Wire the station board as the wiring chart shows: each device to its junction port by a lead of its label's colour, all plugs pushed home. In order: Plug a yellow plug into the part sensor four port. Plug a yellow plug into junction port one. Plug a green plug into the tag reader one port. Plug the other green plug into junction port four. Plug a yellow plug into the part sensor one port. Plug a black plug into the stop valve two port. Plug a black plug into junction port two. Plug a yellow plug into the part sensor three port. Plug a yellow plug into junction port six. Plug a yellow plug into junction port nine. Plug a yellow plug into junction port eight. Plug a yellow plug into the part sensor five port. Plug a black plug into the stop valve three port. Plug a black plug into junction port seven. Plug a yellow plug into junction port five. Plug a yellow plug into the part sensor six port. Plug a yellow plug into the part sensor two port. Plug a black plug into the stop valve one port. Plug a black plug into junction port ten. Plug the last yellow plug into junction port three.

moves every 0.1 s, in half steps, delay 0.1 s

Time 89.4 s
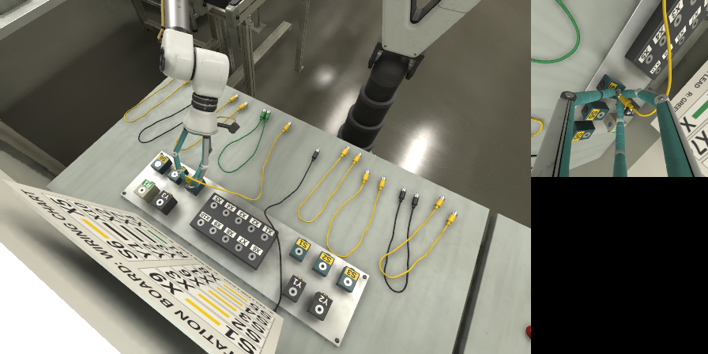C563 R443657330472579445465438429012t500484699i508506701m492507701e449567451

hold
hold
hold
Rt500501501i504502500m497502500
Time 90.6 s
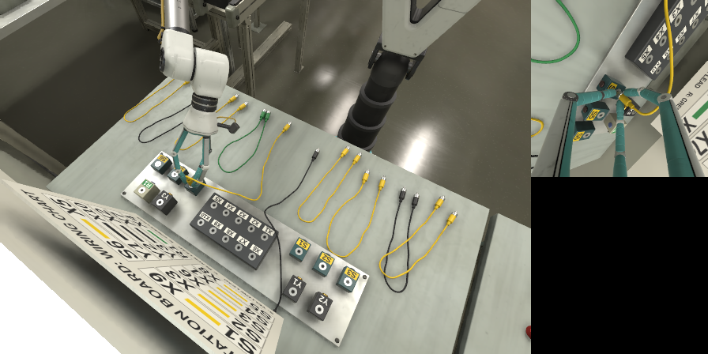C563 R443657330472579445465439429016t500486699i513509701m489508701e449567451

Rm502499500
Rt500496501m503499500
Rt500496502m503498500
Rm503498499
Ri498500499m503498498
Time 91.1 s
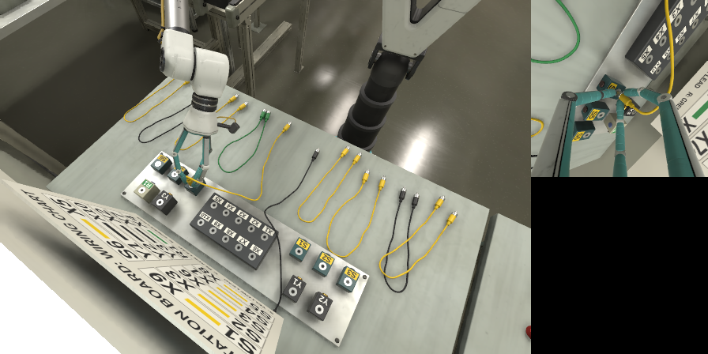C563 R443657330472579445465439429016t500485699i513509701m490508702e449567451

R502498500i497500499m502499499
R502492500i496500499m501500499
R500486500t500495501i495500499
R500478500i494500499m501501499
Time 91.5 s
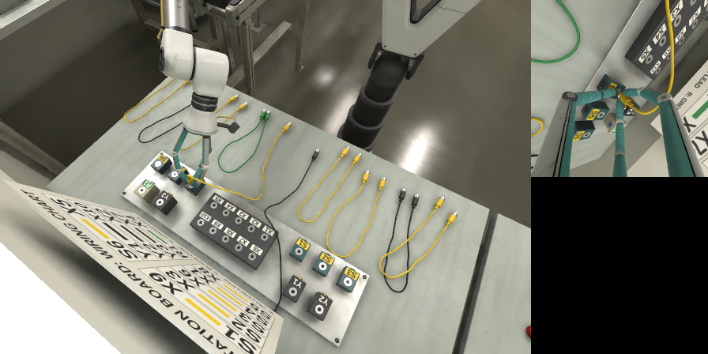C563 R443657330473579445465439429016t500484700i512509701m489507701e449567451

R500474500
R500472500t500504499i501500500m502501500
R502476500i504499501m502500501
R504478500i506499501
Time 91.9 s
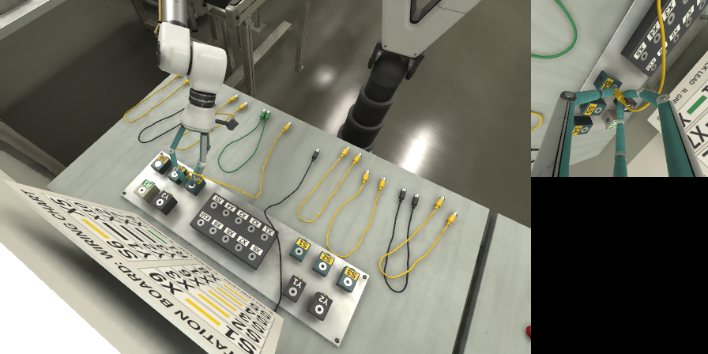C563 R443653330473579445465439429017t500483700i511509701m490509701e450567452

R504482500i502500500m499499500
R504498500i500500499m497500499
Rm496500499
Rm498500499
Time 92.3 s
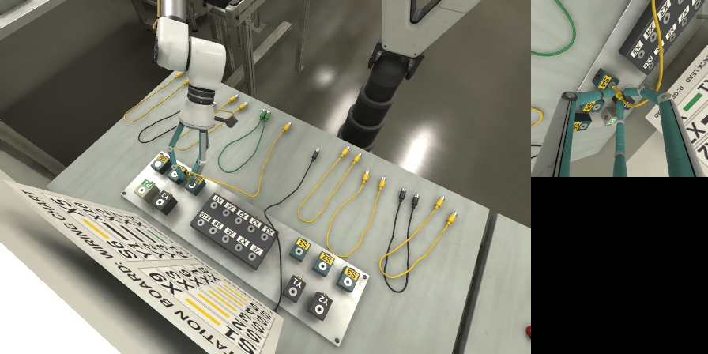C563 R443652330472579445465439429017t500484699i513508701m489508701e450566453

Ri500500499
hold
Rm499500499
R504494502
R504492504
R505488507
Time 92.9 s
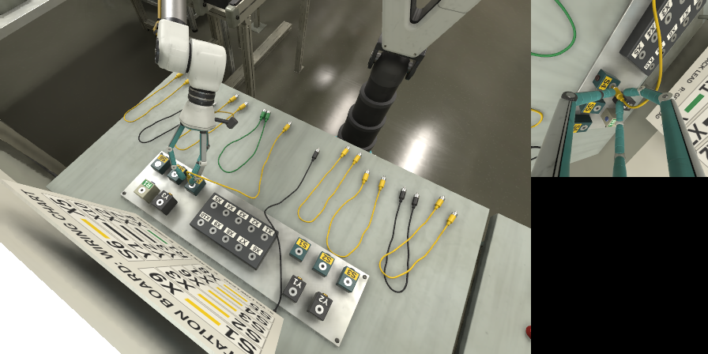C563 R443652330473579445465439429018t500484699i513508700m487508699e450566453

R505488507
R506490505
hold
hold
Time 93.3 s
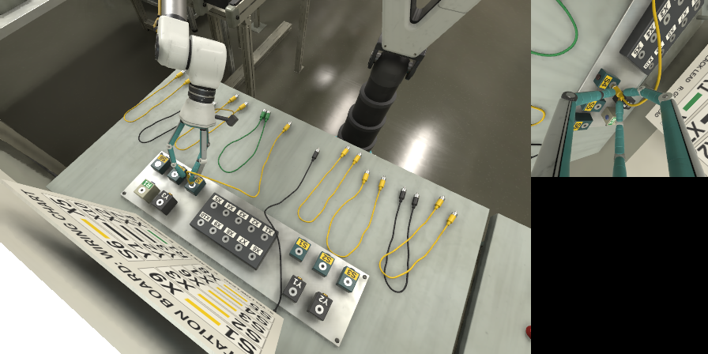C563 R443651331473579445465439429018t500484699i513508700m487508699e450566454

hold
Ri493496498m506496498
hold
Ri494496498m506497498
Ri494496498m505497499
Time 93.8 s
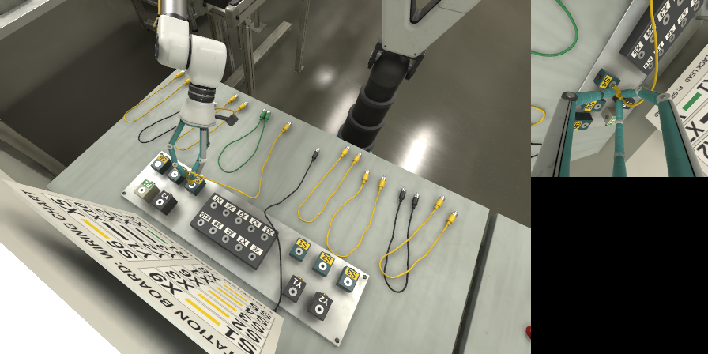C563 R443651330473579445465439429012t500484699i509505698m490505698e450566454

R504498502i493496497m506498499
Ri492497497m506498499
Ri491498497m508499498
Ri491500497m509499497
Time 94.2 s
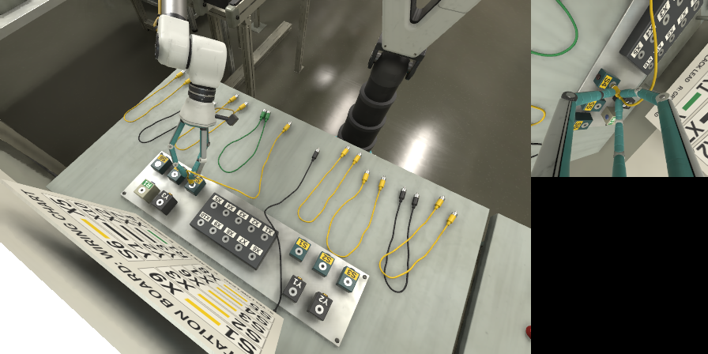C563 R443651331472579445465439429010t500484699i508503698m491504698e450566454

Rm509500497
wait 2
R502498498
R502498496
R501498492
R501498492
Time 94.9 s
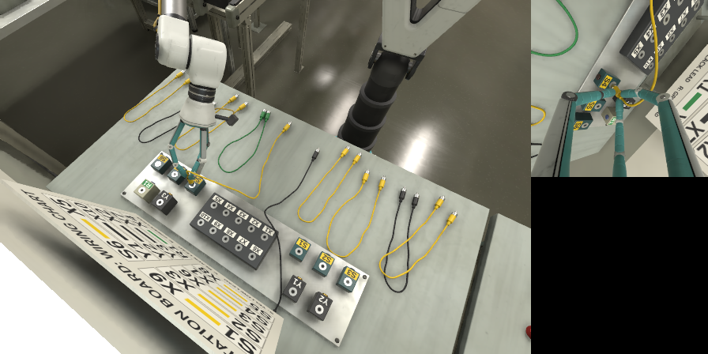C563 R443651330472579445465439429010t500484699i508505698m492505698e450566454

R501498492
hold
R502500498
hold
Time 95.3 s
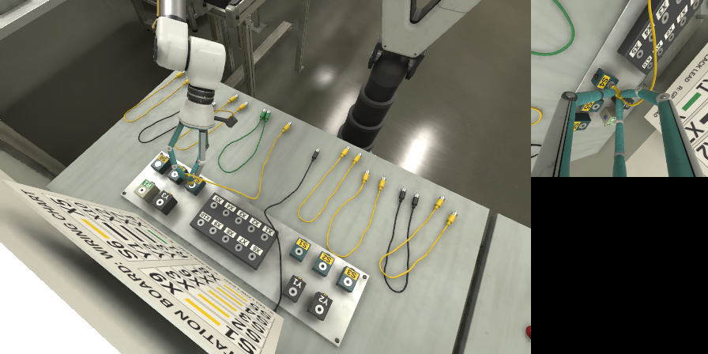C563 R443651329473579445465439429010t500484699i508505698m492505698e450566453

R502502500
hold
R504504500
R504504502
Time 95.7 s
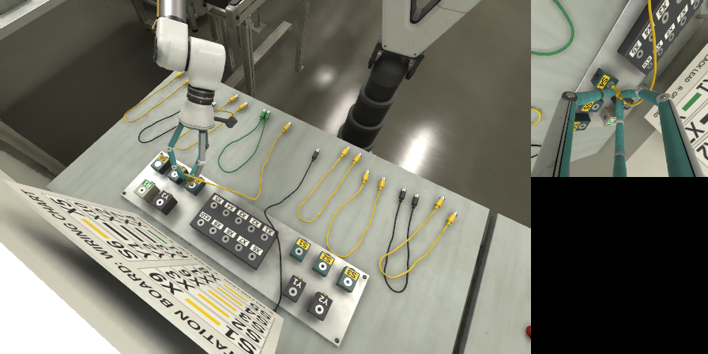C563 R443651329472579445465438429011t500484699i508505698m492506698e450566453

R504506502
hold
R502506500
R502506500
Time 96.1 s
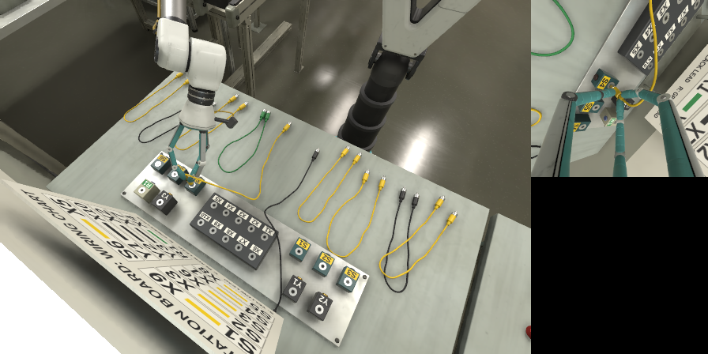C563 R443651329472579445465438429011t500484699i508506698m492506698e450566453

hold
R502506502
hold
R502504502
R504506502
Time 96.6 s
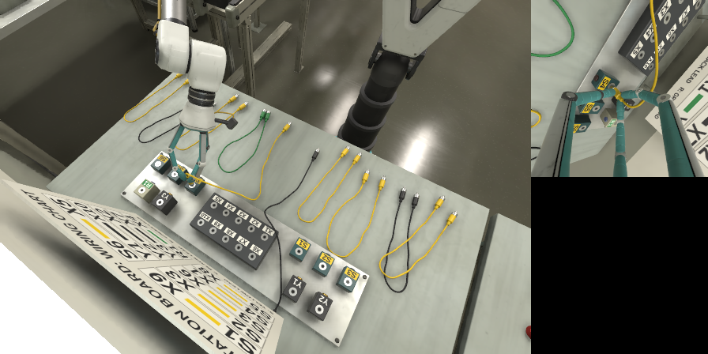C563 R443652329473579445465438429011t500484699i507506697m493507698e450567452

hold
R504506502
R502508502
hold
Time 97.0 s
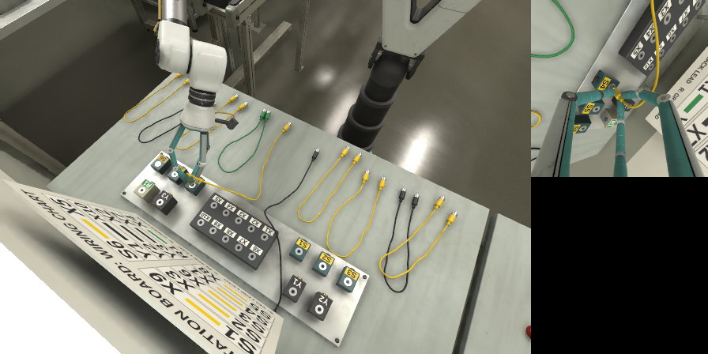C563 R443652329472579445465438430011t500484699i507507697m493507698e450567452

R500510502
hold
R502510502
R502510502
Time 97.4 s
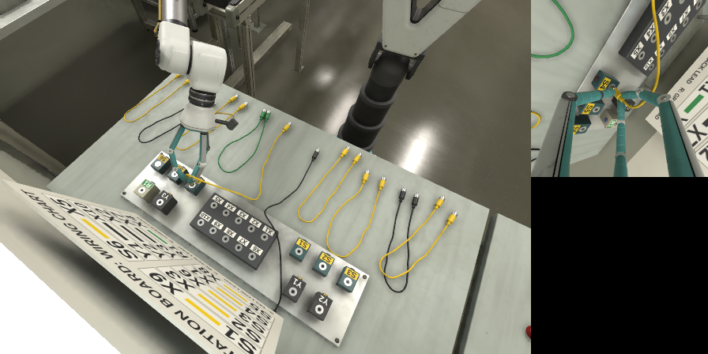C563 R443653329472578444465438430012t500484699i507508697m493508698e450567452

R502512502
hold
R502512504i495497498
R502512504
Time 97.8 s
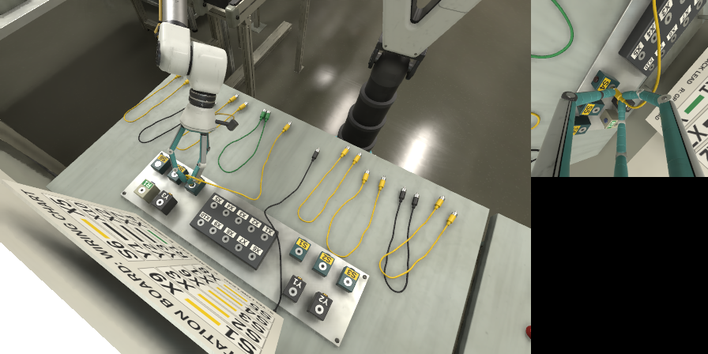C563 R443653329472578444465438430013t500485699i507508698m493510698e450567452

R500512504m503496499
R500512504i494495498
R502512504m502495499
R504512504
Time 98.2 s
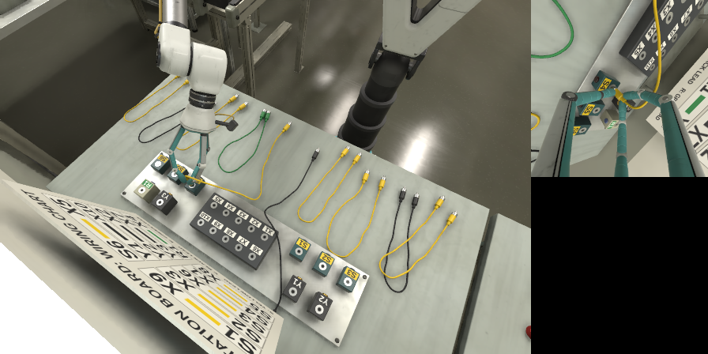C563 R442654329472578444465438430015t500485699i507510697m493511698e450567452

R504512502
R504514502
hold
hold
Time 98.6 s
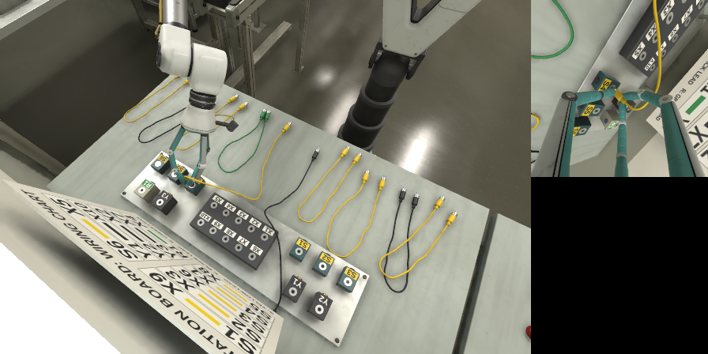C563 R443654328472578444465438430016t500485699i507511697m492512698e449567452

R504510504
hold
hold
R502508504
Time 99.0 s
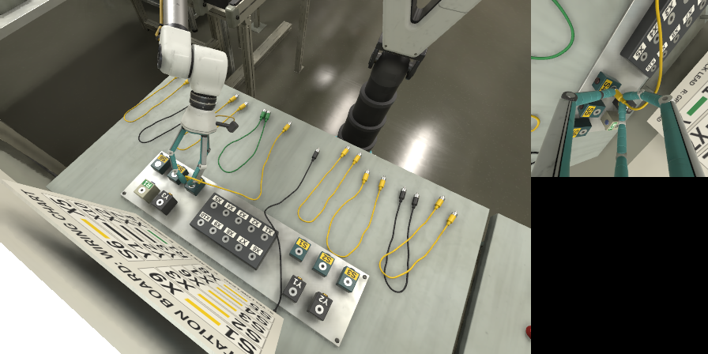C563 R443655328472578444465438430015t500485699i506510697m492512698e449567451

R502506504
R502502504
R501498506
R503494506
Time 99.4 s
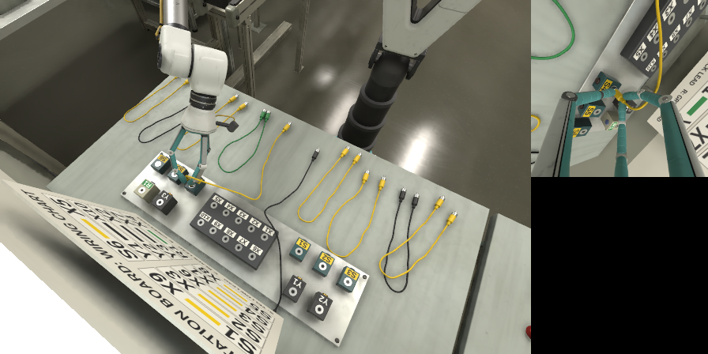C563 R443655329472578444465438430015t500485699i506510697m492511698e449567452

R503492506
R503490506
R503490506
R504490504
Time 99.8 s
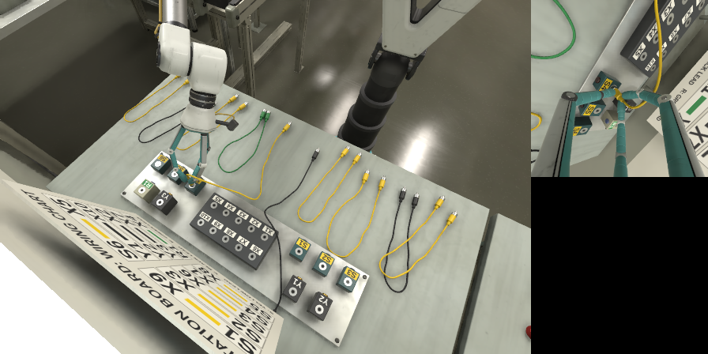C563 R443654329473579445465438429012t500485699i507508698m492509698e450567452

hold
hold
hold
hold
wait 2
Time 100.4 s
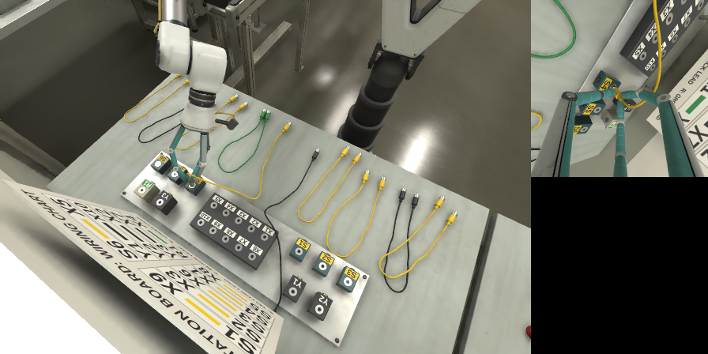C563 R443653329473579445465439429011t500485699i507506697m492507698e450567453

R504492502
R504490500
R504488500
R504488500
hold
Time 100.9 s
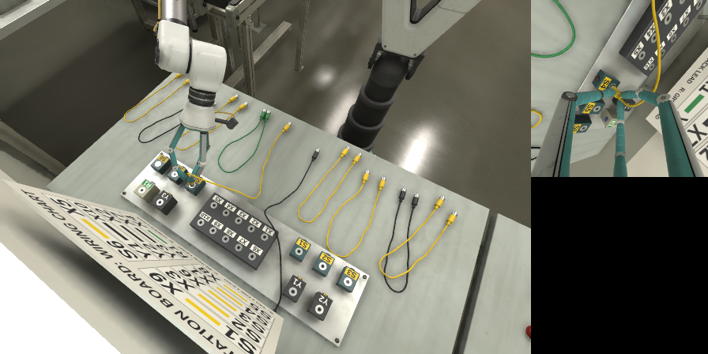C563 R443652329473579445465439429011t500484699i506506697m492507698e450567453

hold
hold
hold
Rt500497499i503502499m496502500
Rm497502499
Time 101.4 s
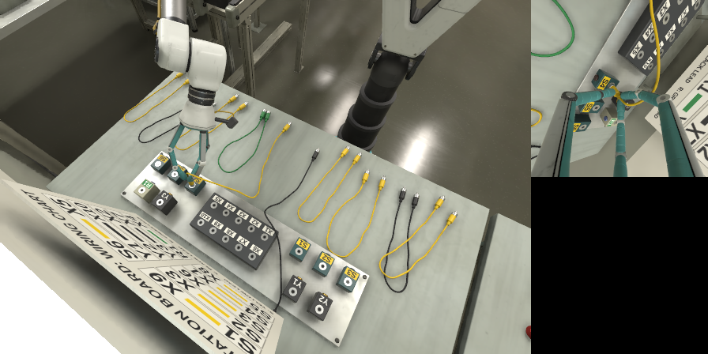C563 R443651329472579445465439429010t500484700i506506697m493507698e450566453

Rt500497499
Rt500495500i505502500m498501500
Rt500494501i505501502m497500502
Rt500494501i502499502m498499502
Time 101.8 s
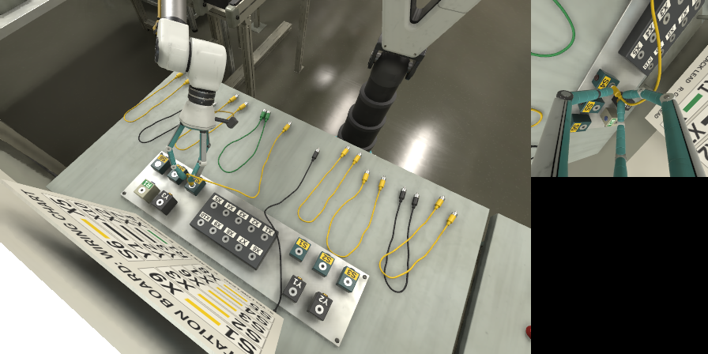C563 R443652329472579445465439429020t500478699i510508696m489509697e450567453

Rm498499501
Rt500498500i501499501
Ri502500501m499499500
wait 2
R513484511
R524470523502500500500
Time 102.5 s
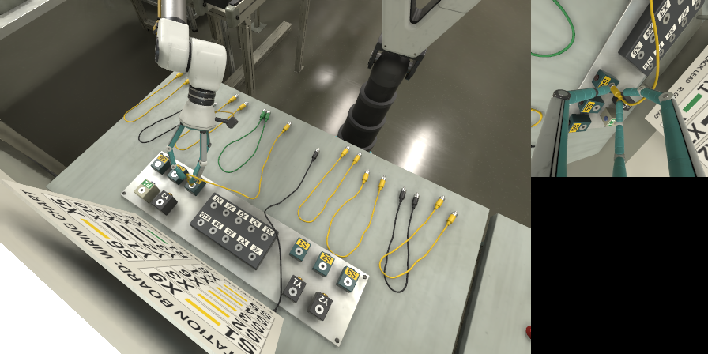C563 R443652329473579445465439429026t500473699i513507699m486508699e450567453

R541458534509502495500
R554456540517502490500
R561462536526504483500
R563472533532504479500
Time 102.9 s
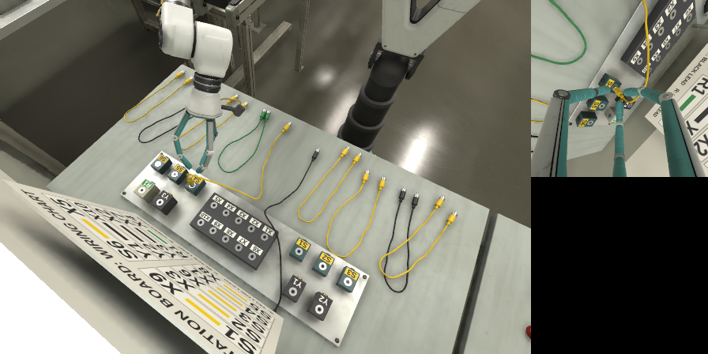C563 R449646335475583450462444426026t500473699i513507699m486508699e450565456

R563480533534504477500
R563484533537504476500
R563490531537504476500
R561494530539506476500e494492445
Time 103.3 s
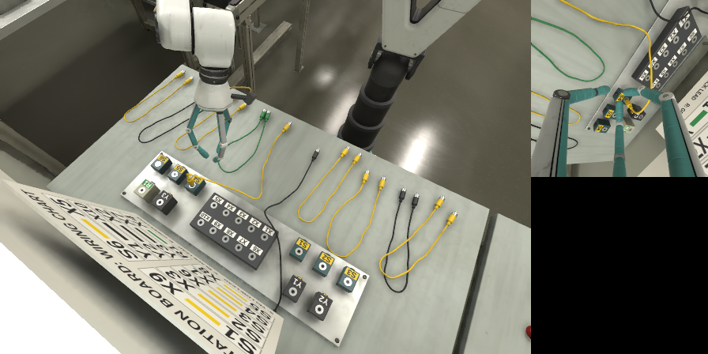C563 R460643342485594468454465418026t500473699i513507699m486508699e449564451

R561498528539504476500
R561502528539506476500
R563506531537504476500
R561508530537506476500
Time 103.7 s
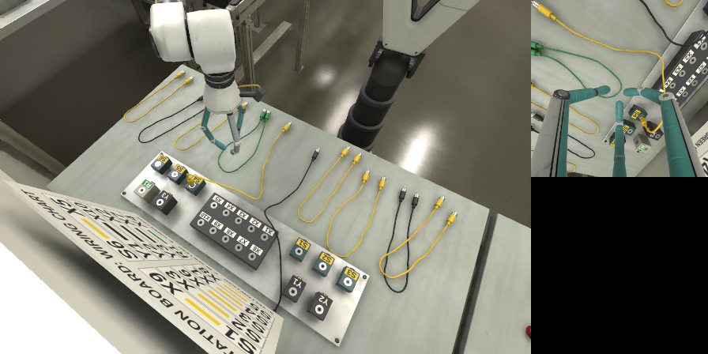C563 R471644348499599490449491415026t500473699i513507699m486508699e448563442

R561510530537504476500
R561514530539504476500
R561518530538504478500e501512448
R559520530536506478500e503514450
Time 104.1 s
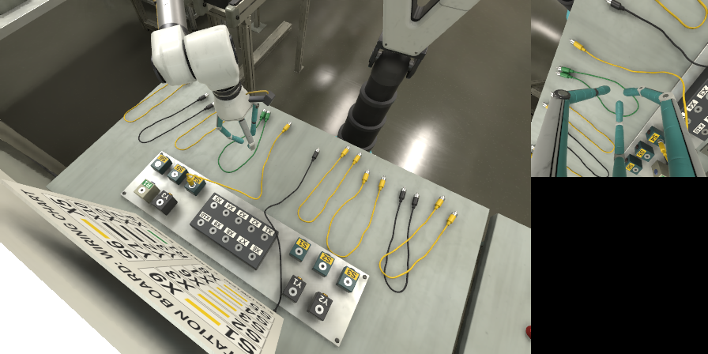C563 R482646355513599511447516417026t500473699i513507699m486508699e448565432

R557522532536506478500
R557526532537506476500
R555530534537504476500
R553534534537504476500
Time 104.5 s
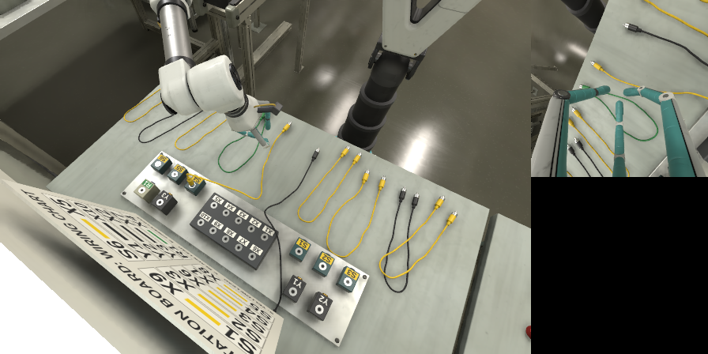C563 R493650361526591531448541425026t500473699i513507699m486508699e449568424

R551534535537504476500
R549538537537506476500
R544542539537506476500
R538548538536506478500
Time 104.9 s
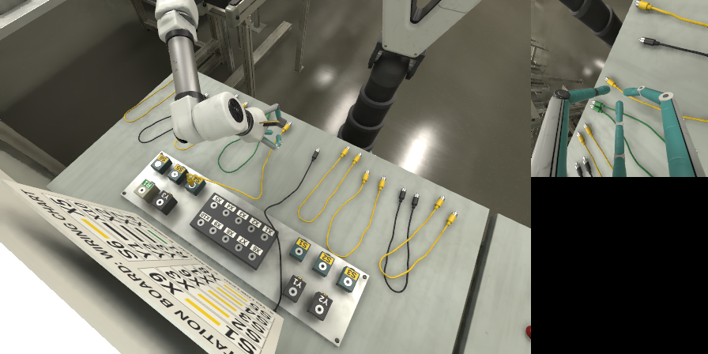C563 R502655368540578549454563438026t500473699i513507699m486508699e451574417

R531544533530504481500
R522536524524504484500
R513522515
hold
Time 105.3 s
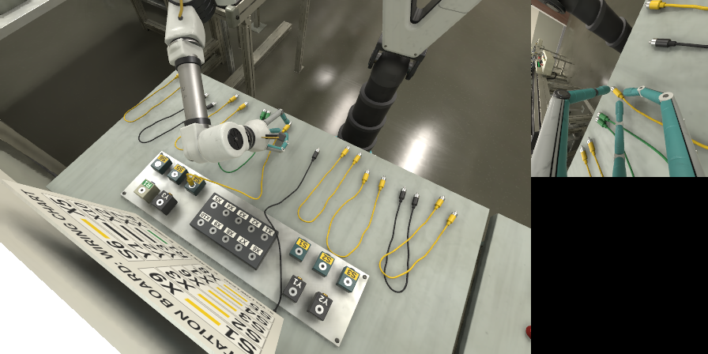C563 R507662374549563560460578451026t500473699i513507699m486508699e453582412

hold
hold
R505502515500494500500
R505508527502490500500e498496504
R507514533
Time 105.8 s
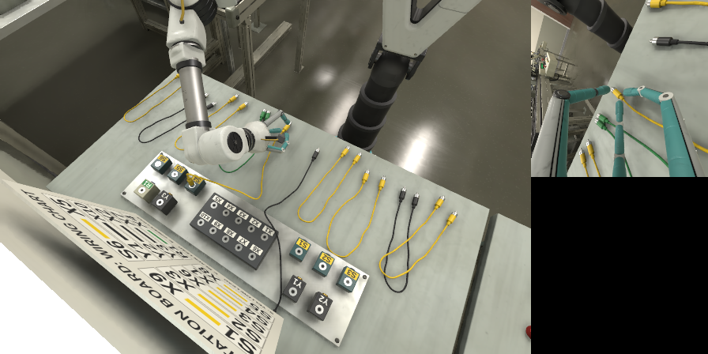C563 R507663375550562561461579452026t500473699i513507699m486508699e453584412

R507518527
R505516515
R503516508
R502512502
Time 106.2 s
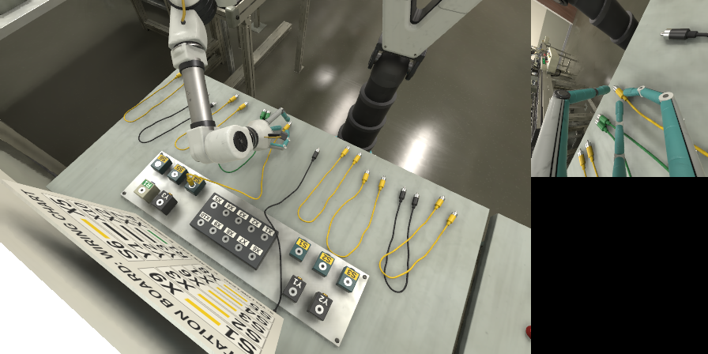C563 R508666380547561564463579451026t500473699i513507699m486508699e453584413

R504510500
hold
Ri500501501m500501501
Ri500502501m502502501
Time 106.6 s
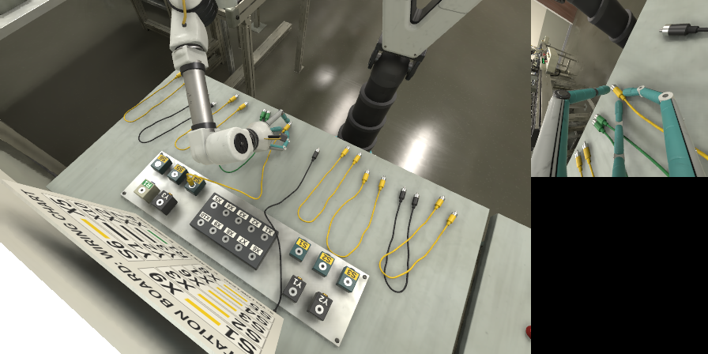C563 R508668380547561564463579451025t500473699i513506699m486506699e454585412

R502500502i499504501m503503501
Ri500505501m503505501
Ri500506502m501506501
Ri492500499m509499498
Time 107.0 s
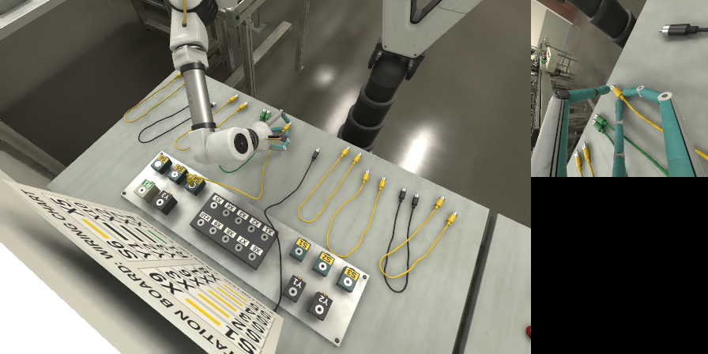C563 R508668380547561564463579451023t500473699i513506699m488506699e454585412

R502502502500500502500m509499497
Ri495501498m506499498
R504500502i497504500m503501499
Ri499505500
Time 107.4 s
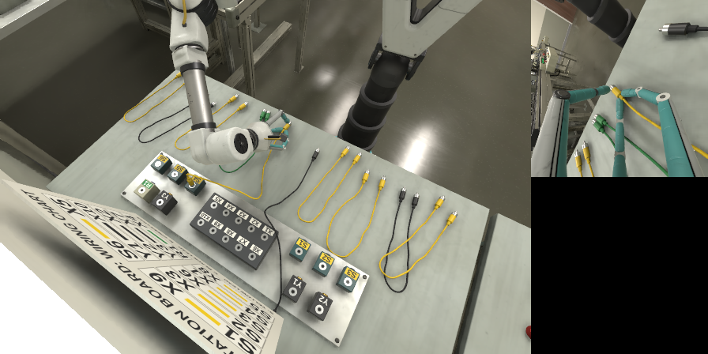C563 R507668380547561563463579451019t500473699i510505699m492505698e454585412

Ri499505501m502502500
Ri500505501m502501500
Ri501505501
hold
